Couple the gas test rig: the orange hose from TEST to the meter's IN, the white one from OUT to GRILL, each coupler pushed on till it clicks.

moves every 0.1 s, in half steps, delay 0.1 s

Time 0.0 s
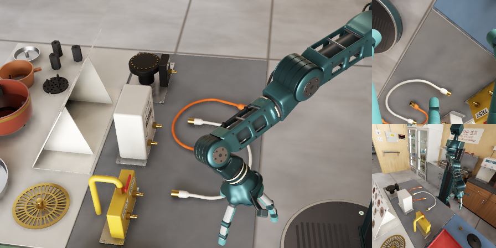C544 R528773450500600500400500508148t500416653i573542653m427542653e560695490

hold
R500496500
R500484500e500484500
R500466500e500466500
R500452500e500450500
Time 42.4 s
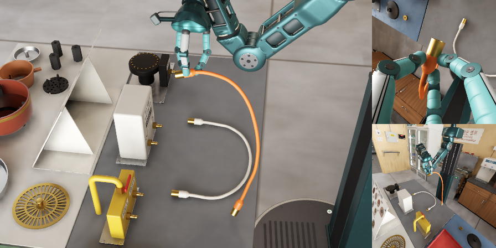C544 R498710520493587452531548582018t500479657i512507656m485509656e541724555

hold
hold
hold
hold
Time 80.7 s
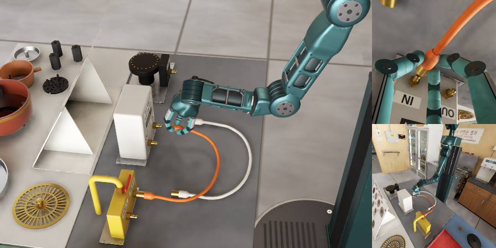C544 R484804562469595505482500402018t500476656i512507653m488507654e564758543

R488498501
R488498503
R488500503
R488500503
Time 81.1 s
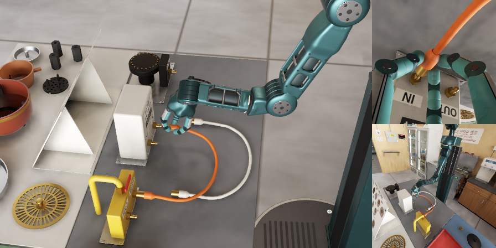C544 R481804562469595505482499402018t500476656i512507653m488507654e562757543

R488500501
R488498501
R488498501
R488500503
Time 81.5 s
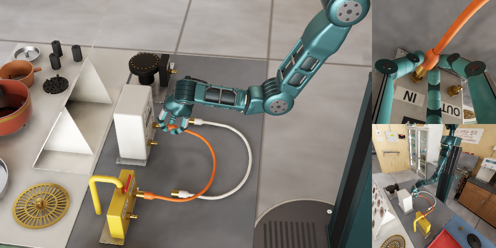C544 R479804563469595505482500402018t500476656i512507653m489507654e560756543

R486500501
R484500501
R484500501
R484500501
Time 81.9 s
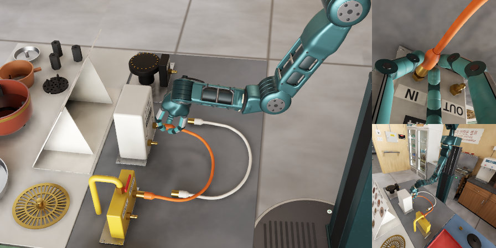C544 R477804563469595505482500402018t500476656i512507653m489507653e557755543

R488500501500498500500
hold
R498500500500500500500
hold
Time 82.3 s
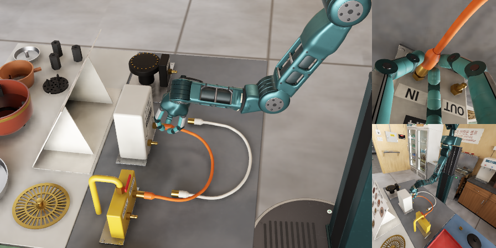C544 R477803563470595505482500402018t500476656i512507653m489507654e557754543

hold
hold
hold
hold
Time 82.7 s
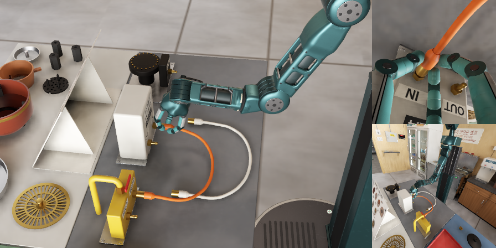C544 R477803563470595505482500402018t500476656i512507653m489507654e557754543

R494500500
R490500501
R486500501500498502500
R484500501
R484500501
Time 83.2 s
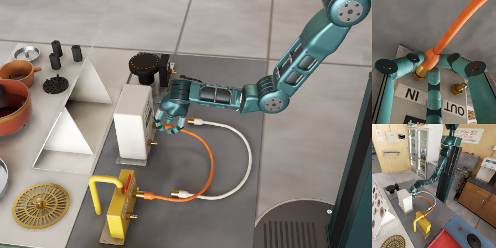C544 R477804563470595505482500402018t500476656i512507653m489506653e556754543

R482500501
hold
R482500501
R482500501
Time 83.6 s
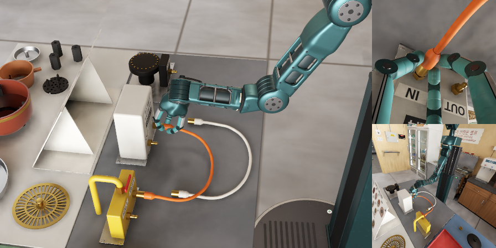C544 R476804563470595505482500402018t500476656i512507653m489506653e555754543

R484500501
R484500501
R482500501
hold
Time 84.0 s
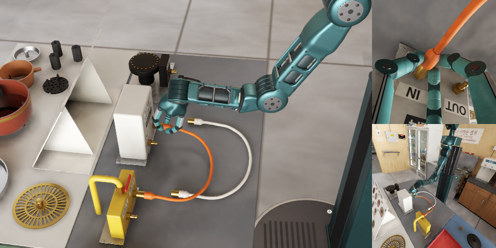C544 R475803563470595505482500402018t500476656i512507653m489506653e555753543

R480500501
hold
Ri497498499m501500499
Ri496497498
Ri494496497m501499498
Ri492495495m502499497
R482500501i490494494
R486500501i488493493m504498497
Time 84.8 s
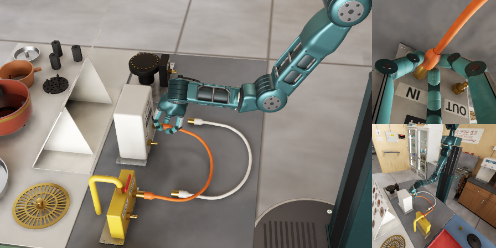C544 R475804563471596505482500402018t500476656i512507653m488507652e554753543

R490500501
R494500500
R500500500
R504500498
